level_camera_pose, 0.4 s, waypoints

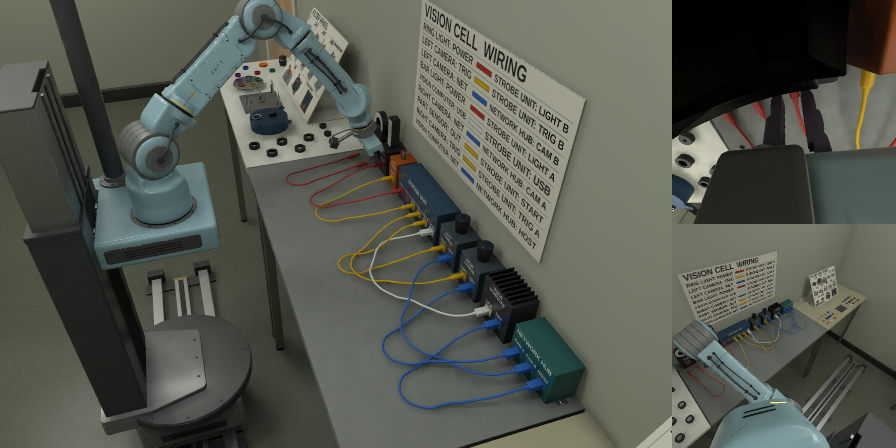R 96 806 1382, 29 95 10, 30 1 -95, 17. Base. Camera 863, -1 61 80, 100 1 0
R524701596529595510530501405017 B500500500

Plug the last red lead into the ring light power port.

R512702612527595514547500412021
